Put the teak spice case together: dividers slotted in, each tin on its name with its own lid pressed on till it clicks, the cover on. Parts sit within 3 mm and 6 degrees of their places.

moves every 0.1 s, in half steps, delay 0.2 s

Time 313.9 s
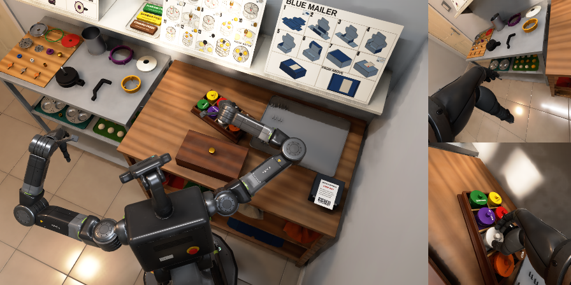C561 R500850481500600505499495600026t515526624i524568626m506568625r490540566l478539560e567808409 L340812422500600500527500404096t515512623i521394624m504394625r487393622l472396602e314823359

hold
Rt500505500i500493500m500495500
hold
Rt500505500i500493500m500495500
Rt500504500i500493500m500494500
Rt500504500i500493500m500495500
Rt500504500i500493499m500494500
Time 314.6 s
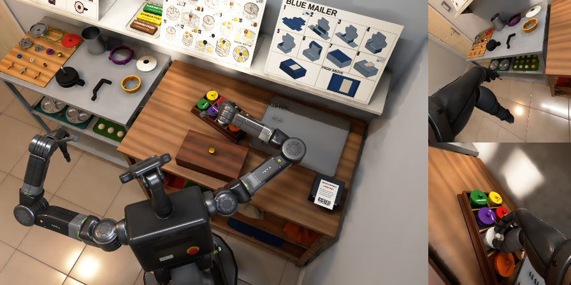C561 R500850480500600505499495600015t515531624i524560626m506563626r490540566l478539560e567808409 L340812422500600500527500404096t515512623i521394624m504394625r487393622l472396602e314823359

Rt500505500i500493499m500494500
Rt500501500i500497500m500499500
Rt500505498i499498499m500498498
Rt501509497i498497498m500496497r500500497l501501498
Rt501512496i498496498m500494497
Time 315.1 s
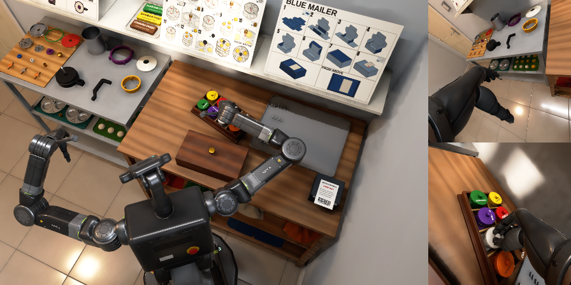C561 R500850481500600505499495600006t515534625i524552626m506558626r490540566l478539560e567808409 L340812422500600500527500404096t515512623i521394624m504394625r487393622l472396602e314823359

Rt500507498i499497499m500495498r500500497l501501497
Rt500507498r500500497
Rl500500498
Rr500500497l500500498
hold
Rr500501497l500501498
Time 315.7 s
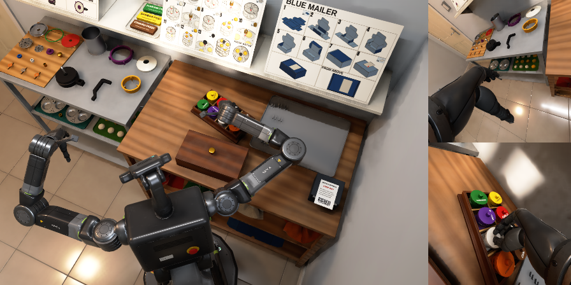C561 R500850480500600505499495600004t515536624i523552625m507558626r490540560l479540555e567808409 L340812422500600500527500404096t515512623i521394624m504394625r487393622l472396602e314823359

hold
R502494498r500501498l500501498
R502492498
R504490498
R504494500r500501499l500501499
R504498500
R502502498
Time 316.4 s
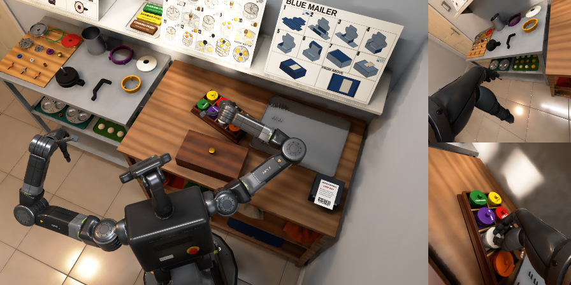C561 R500849480500600505499495600004t515536624i523552625m507558626r490541558l478541552e567808409 L340812422500600500527500404096t515512623i521394624m504394625r487393622l472396602e314823359

R502504498
R500502498
R500500498
hold
hold
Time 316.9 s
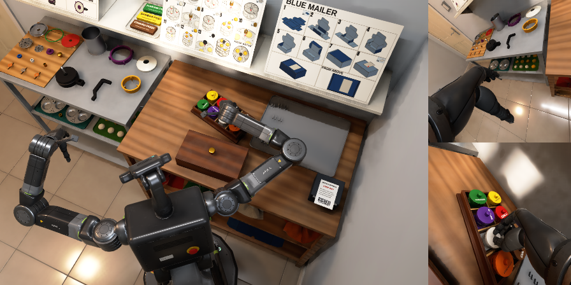C561 R501850481500600505499495600004t515536624i523552625m507558626r490542557l478542552e567809409 L340812422500600500527500404096t515512623i521394624m504394625r487393622l472396602e314823359

Rt500504499i500499500m500497499
Rt501500500i500501500m500499500
Rt500499500m500501500
Rt500498500i500502500m500502500
Rt500498500i500502500m500503500
Rt500497500i500503500m500503500
Rt500492500i500513500m500508500r500499502l501498502
Ri500513500r500499504l500499503
Rl501498505
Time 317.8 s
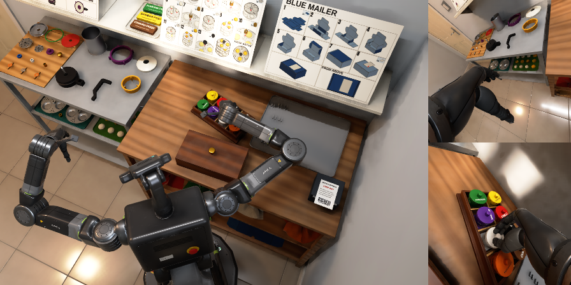C561 R501850481500600505499495600012t515532624i524556625m507562626r490542557l478542552e567809409 L340812422500600500527500404096t515512623i521394624m504394625r487393622l472396602e314823359

Rl500499503
Rm500500499r500498503l500500503
Rr500498503l500500502
Rr500499503
Rr500500502l500500501
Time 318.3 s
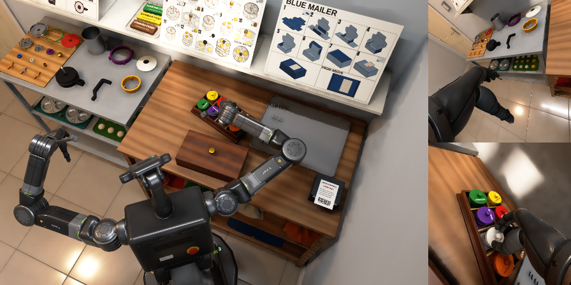C561 R501850481500600505499495600027t515525624i524568625m507568625r490539563l478540557e567809409 L340812422500600500527500404096t515512623i521394624m504394625r487393622l472396602e314823359

Rl500500501
Rr500501501
Rr500501501
R500496498 L500496498
R500484496502500500500l501499501e500478496 L500486496e502490498
R500466496e496442488 L502468494502500500500e504474494
R500448496e495412482 L502450492e508460496
R502442496502500500500e491402482 L502442492e512456502
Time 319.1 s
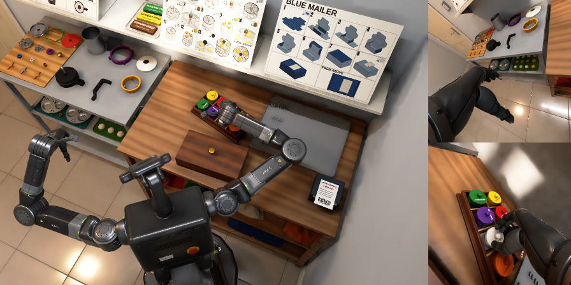C561 R501849481500600506499494600027t515525624i524568625m507568625r490540566l479539559e567804408 L340811422500600500527500404096t515512623i521394624m504394625r487393622l472396602e315820358

R500446496e488406484 L500446496e514456502
R500452498e488412488 L500452498e512458496
R500456500e486414490 L500456500e510458492
R500456500e484414490 L500456500e510458492
R500456500e484416490 L500456500e510458494
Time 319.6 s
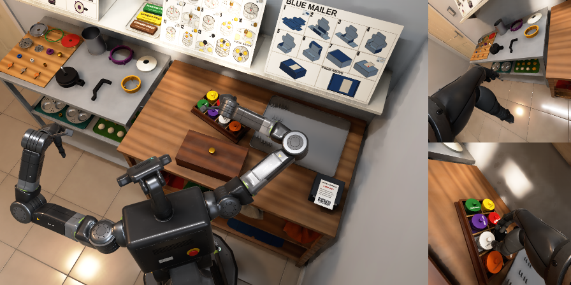C561 R501836480500600507499493600027t515525624i524568625m507568625r490540566l479539560e564781404 L340798421500600501527500404096t515512623i521394624m504394625r487393622l472396602e317809358

R500458498e482420491 L500460500e510460494
R500462500498500500500e480420493 L500462502e510462496
R500472500e480424497 L500472502e510470494
Re482446499 L500486502498500500500
R500498500
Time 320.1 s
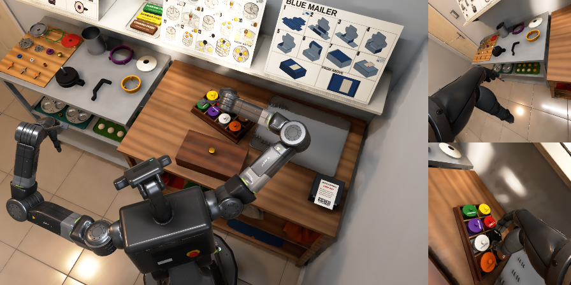C561 R501826480500600506499494600027t515525624i524568625m507568625r490540566l479539560e560761402 L340788421500600500527500404096t515512623i521394624m504394625r487393622l472396602e320800357

L500502500
hold
hold
hold
R495488480500496500500t500496500i500505500m500505500
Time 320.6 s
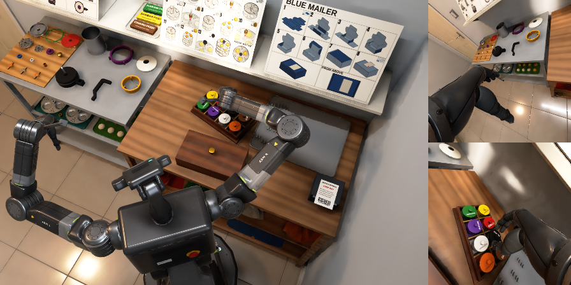C561 R501826481500600505499495600027t515525624i524568625m507568625r490540566l479539560e558758402 L340788422500600499527499404096t515512623i521394624m504394625r487393622l472396602e320799357

R489484464502492500500t500493500i500507500m500507500
R483488452504480500500t500494500
R481500447506468502500
R482506445506462502500
R484510446506462502500
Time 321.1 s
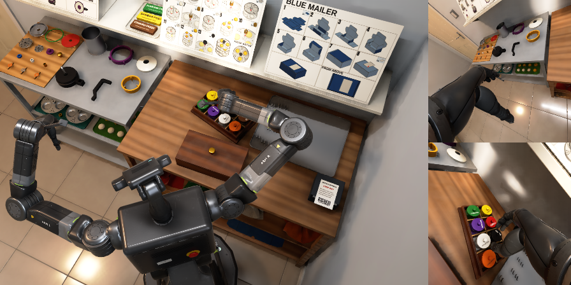C561 R498824474500600507490493599040t515519624i524574626m507574625r490540566l479539560e563760398 L340787422500600499528499404096t515512623i521394624m504394625r487393622l472396602e320799357

R484510444508460502500
R484512444508460502500
R484512444506460504500
R486514446506462504500
R486516446506460504500
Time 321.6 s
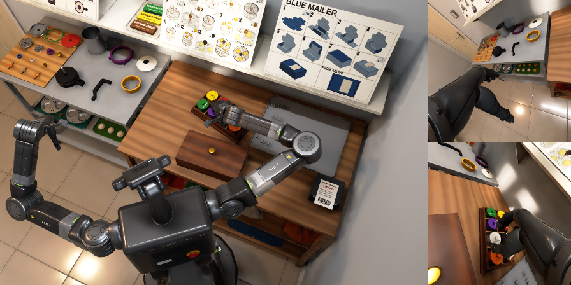C561 R494827461494599513458486589041t515519624i524575626m507575625r490540566l479539560e573772389 L340787422500600499528499404096t515512623i521394624m504394625r487393622l472396602e320799357

R485516448506460504500
R486516446504460506500
R487518448504462506500
R487518448504462506500
R489520448504460506500
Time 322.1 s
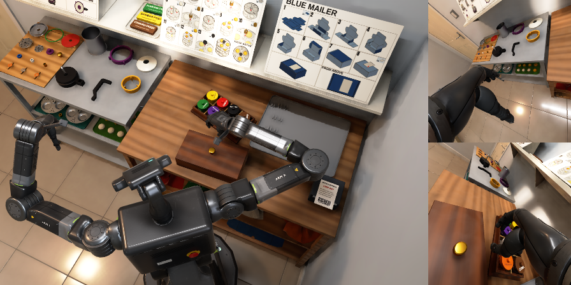C561 R489831448486598514431480570041t515519624i524575626m507575625r490540566l479539560e580793381 L340787422500600499528499404096t515512623i521394624m504394625r487393622l472396602e320799357

R491520448504460506500e501580468
R495520450504462506500e497568468
R497520458504468504500
R501516468502476504500
R501508482
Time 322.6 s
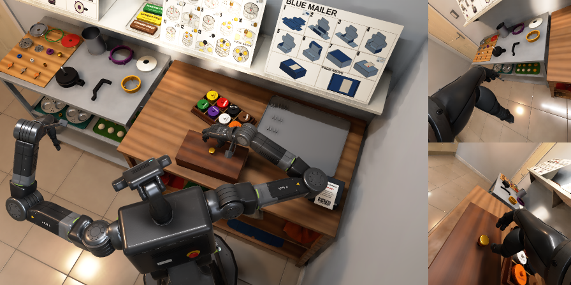C561 R487836435476596512414474543041t515519624i524575626m507575625r490540566l479539560e580812374 L340787422500600499527499404096t515512623i521394624m504394625r487393622l472396602e320799356

R500502492
hold
hold
hold
R500510500
R500524498
